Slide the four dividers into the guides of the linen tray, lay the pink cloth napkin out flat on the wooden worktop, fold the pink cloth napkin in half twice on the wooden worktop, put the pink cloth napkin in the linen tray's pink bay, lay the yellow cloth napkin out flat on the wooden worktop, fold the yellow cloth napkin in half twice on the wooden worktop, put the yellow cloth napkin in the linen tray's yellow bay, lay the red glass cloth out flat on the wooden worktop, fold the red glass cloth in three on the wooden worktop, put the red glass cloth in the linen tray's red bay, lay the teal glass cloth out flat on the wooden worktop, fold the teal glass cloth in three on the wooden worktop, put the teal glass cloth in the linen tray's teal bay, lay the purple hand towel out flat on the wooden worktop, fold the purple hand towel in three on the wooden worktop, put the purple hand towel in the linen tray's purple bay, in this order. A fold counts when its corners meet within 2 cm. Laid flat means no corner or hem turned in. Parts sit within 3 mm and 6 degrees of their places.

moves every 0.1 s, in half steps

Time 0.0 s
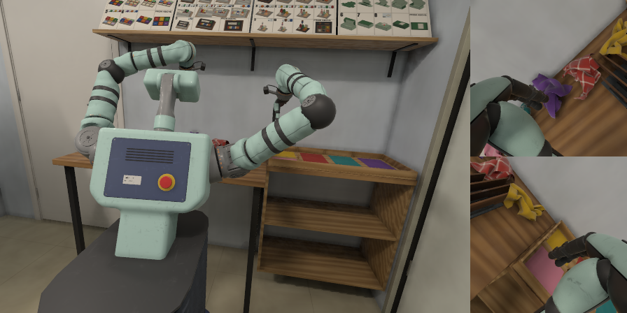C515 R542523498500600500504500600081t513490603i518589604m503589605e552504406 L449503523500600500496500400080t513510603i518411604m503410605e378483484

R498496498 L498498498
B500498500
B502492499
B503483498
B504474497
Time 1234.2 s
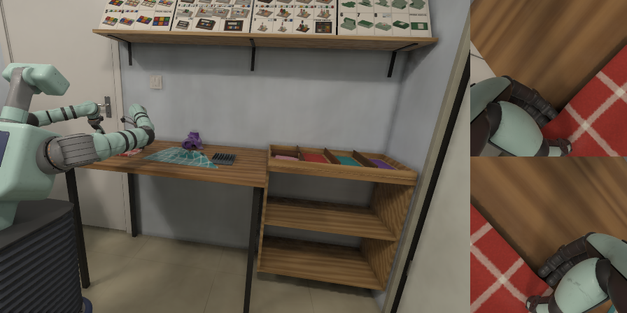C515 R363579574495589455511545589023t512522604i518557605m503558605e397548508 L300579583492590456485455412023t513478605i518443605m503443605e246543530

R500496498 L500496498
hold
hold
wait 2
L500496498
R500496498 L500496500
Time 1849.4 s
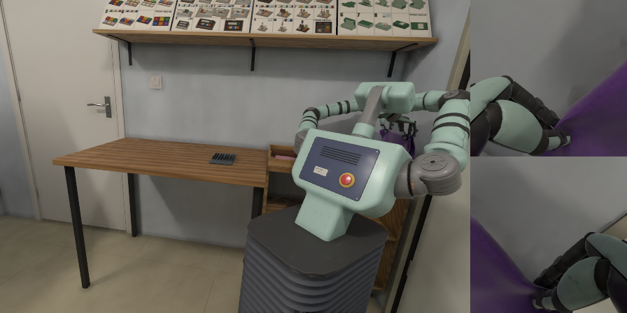C515 R701534518534594495593466487004t507527606i516542605m504545607e682493451 L708533566535594495407535513003t517472606i517455606m503456606e601520570

R521498471500508500500 L531500470500506500500 B499500516
R515496476500506500500 L525494473500504500500 B499500513
R512496480500504500500 L517494478500504500500 B500500510
R506496485500504500500 L512496482 B500500508
R505498491 L507498491
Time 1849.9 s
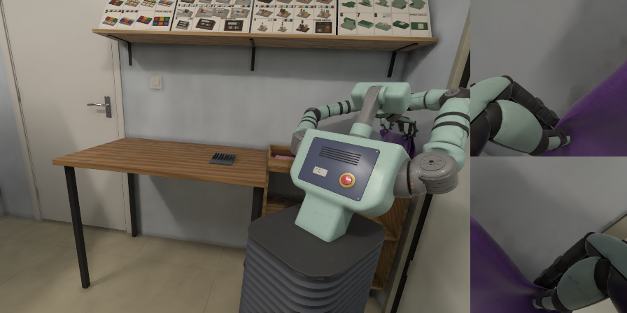C515 R701534518534594495593466487004t507527606i516542605m504545607e683492451 L708533567534594495407535512003t517472606i517455606m503456606e601520568

hold
hold
hold
hold
hold
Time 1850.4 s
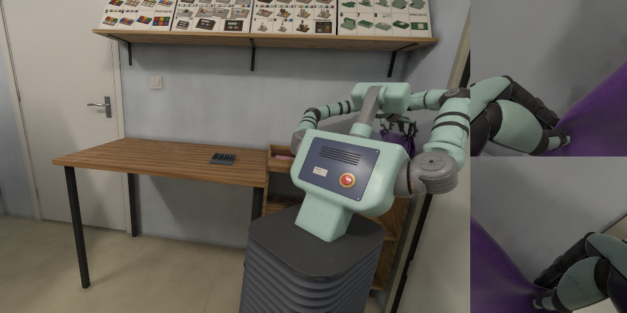C515 R702534518534594495593466486004t507527606i516542605m504545607e683492451 L708533566534594495407535512003t517472606i517455606m503456606e601520568

hold
R502500502 L502500504
R507502507e500510514 L507502509
R508504513e498512516 L510504515
R508504517e498516520 L510506519
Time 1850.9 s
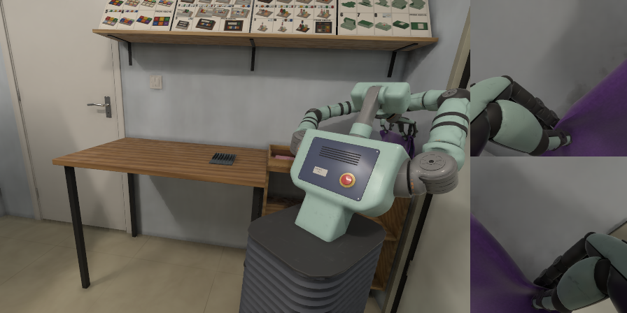C515 R703535521534594495593466486004t507527606i516542605m504545607e682492453 L710534569534594495407535512003t517472606i517455606m503456606e603521568

R510506519 L513506521502502500500
R511506521 L513506521
R510506519 L512508519
R510508515 L510508519
R509508511 L510508515
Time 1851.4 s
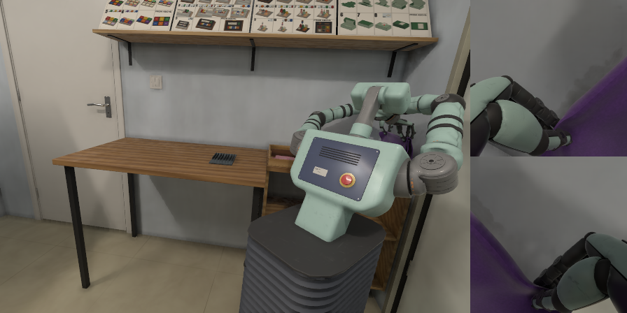C515 R706538527534594495593466486004t507527606i516542605m504545607e682497458 L713537575534594495407534513003t517472606i517455606m503456606e609524566

R509512507500500502500 L509512511500500502500
R507514505 L507514507
R507516505502500504500 L506516503502500502500
R504518503 L504514502502500502500
R504516502500500502500 L502514502
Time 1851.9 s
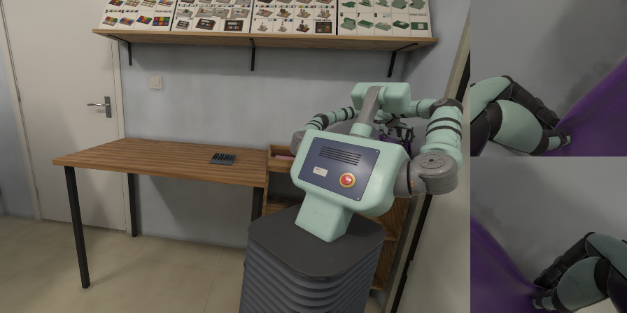C515 R708543529532595495594468486004t508527606i516542605m504545607e684501460 L716542578532595496407533514003t517472606i517455606m503456606e612527565

R506516499500500502500 L502514500500500502500
R506516499500500504500 L502514500500500504500
R504514498 L502514498502500504500
R502512496502500502500 L502514496502500504500
R502512496502500504500 L502514496500500504500
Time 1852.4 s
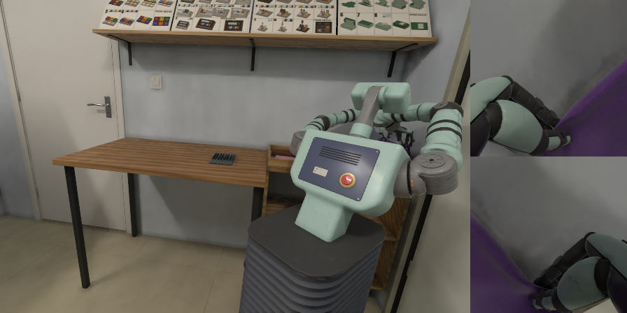C515 R710548530529595496594470486004t508527606i516542605m504545607e686503461 L717547579530595496406530514003t517472606i517455606m503456606e614529564

R504512498500500504500 L502512496
R503510496 L502508496500500502500
R503506496500500502500 L503506496
R507502495 L505502495
R509500493 L507500495
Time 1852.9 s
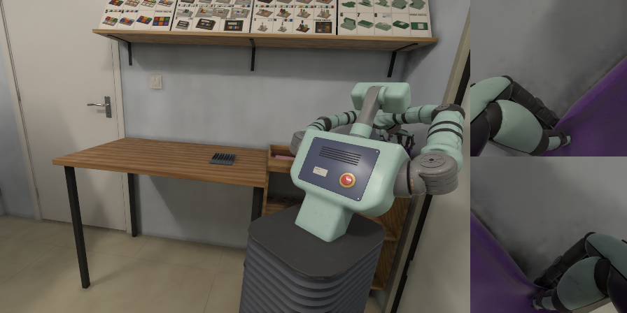C515 R711551530527596496595473486004t508527606i516542605m504545607e687505461 L718550579528596496405528514003t517472606i517455606m503456606e616530563

R507500495 L507500495
R507500495 L505500493
R505498495 L505498493
R504498498 L503498496
R502498498 L502496496
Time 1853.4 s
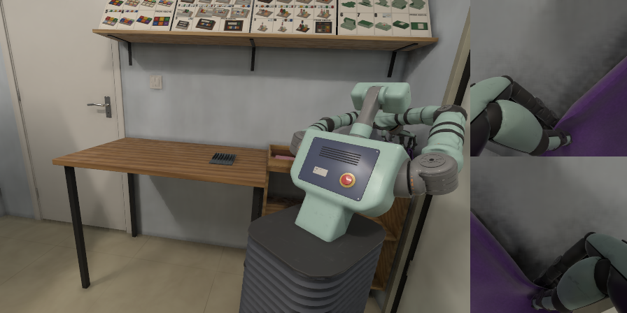C515 R713551529527596496595473486004t508527606i516542605m504545607e689506460 L721551579528596496405528514003t517472606i517455606m503456606e619531561

hold
R500496496
hold
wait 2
L496498497
L495498495
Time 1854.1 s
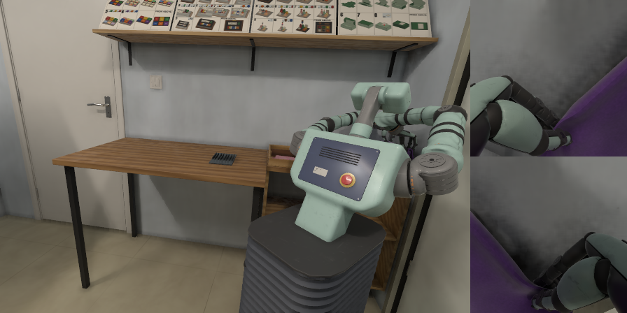C515 R714552529527596496595473486004t508527606i516542605m504545607e689506460 L721551579528596496405528514003t517472606i517455606m503456606e620531561

hold
hold
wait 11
R500496496500500498500 L498496496500500498500
R502498496499500494500 L500498496499500494500
R504498498499500490500 L502498496501500492500
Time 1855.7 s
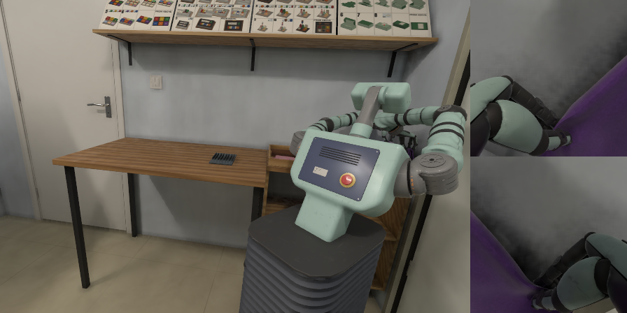C515 R714552529530595495594470486004t508527606i516542605m504545607e689506461 L721551578531595496406531514003t517472606i517455606m503456606e619532562

R506496497499500488500 L502498496501500490500
R507496495499500488500 L503498496499500488500
R507498495499500488500 L503498496498500486500
R508500497499500488500 L503500496498500486500
R506498497501500488500 L503498496499500488500
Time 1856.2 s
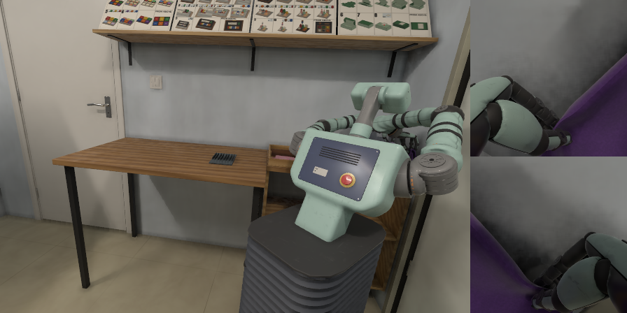C515 R717552529541591494590459487004t508527606i516542605m504545607e688506462 L723552578541591495410542513003t517472606i517455606m503456606e616535565

R503498496501500490500 L503498496499500490500
R503498496499500492500 L503496494499500492500
hold
L498498496
hold
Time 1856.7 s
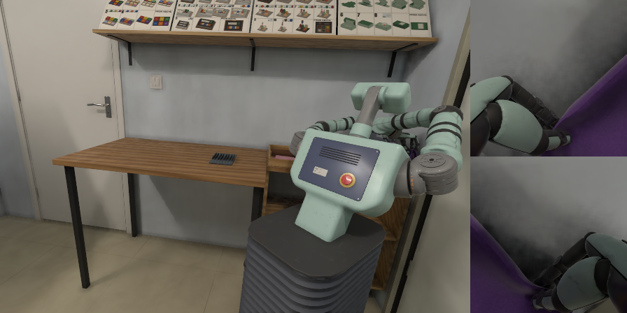C515 R718552529545589494588455487004t507527606i516542605m504545607e687506462 L724552578545589494412546513003t517472605i517455606m503456606e615537566

hold
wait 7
R496496497500500502500 L496496497500500502500
R492496499500500504500 L494496497500500504500e509492493
R490496499501500506500 L492496497501500506500
R490498497501500508500 L490494497501500508500
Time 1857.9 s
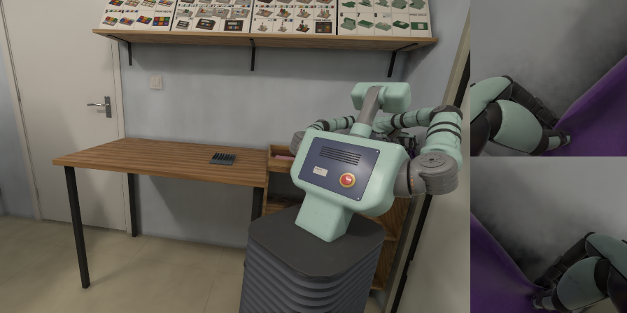C515 R716552530541591494590458487004t508527606i516542605m504545607e687506462 L723552578542591494410542513003t517472606i517455606m503456606e615535565

R490498497501500510500 L488496497501500510500
R488496497501500510500 L487496495503500510500
R486496498501500508500 L488496497503500510500
R485498496501500508500 L486496498501500508500
R487500495501500508500 L486498498501500508500
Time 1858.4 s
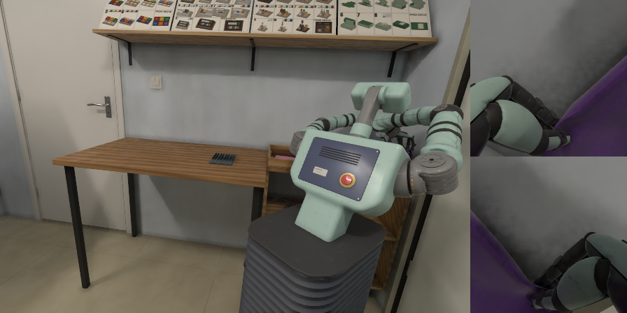C515 R713552530534594494593465487004t508527606i516542605m504545607e687505462 L720552579535594495407535513003t517472606i517455606m503456606e615532565

R490500497501500506500 L486500498501500506500
R490500497502500504500 L488500497500500504500
R488500499502500504500 L486500498500500504500
R486500500 L485498496
R486500498 L486498498
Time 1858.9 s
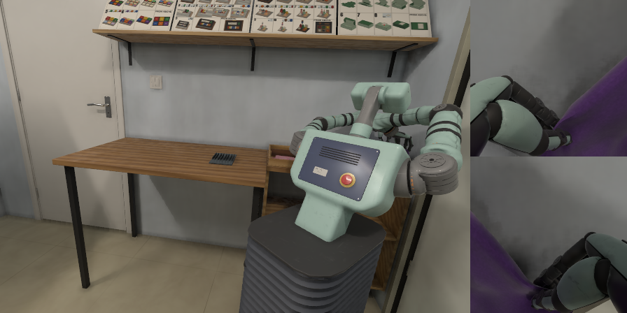C515 R709553530531595496594469487004t508527606i516542605m504545607e686505462 L716553579531595496406531513003t517472606i517455606m503456606e612532566

R488498497e501512510 L486498498
R488498499 L486500498
R488500499 L486500498
R486502498500498500500 L486500498
R486502498500496498500 L486500498500502498500
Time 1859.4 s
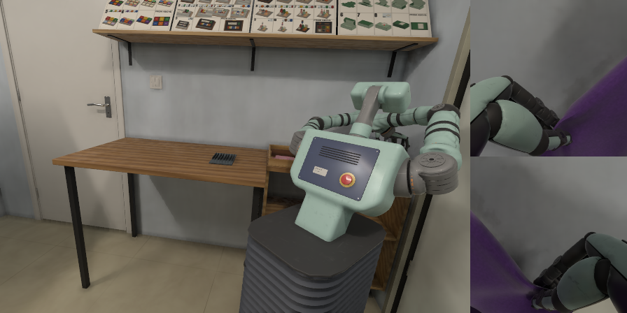C515 R706554531531595496594469488004t508527606i516542605m504545607e685505463 L713554579531595496406531514003t517472606i517455606m503456606e608532569

R488500499500496498500 L486500498
R488502499500496500500 L488500497
R488502497500496500500 L488502497
R488502497500496498500 L488502497500500498500
R488502499500496498500 L488502497500500496500
